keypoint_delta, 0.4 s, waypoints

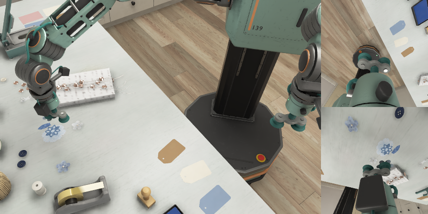R -308 709 544, 7 100 -2, -96 7 26, 0. L 308 541 401, 0 100 0, -98 0 19, 40. Camera 1554, 1 77 64, 100 -2 0

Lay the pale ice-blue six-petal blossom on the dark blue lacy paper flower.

R481499506499500501499500501 L500500500
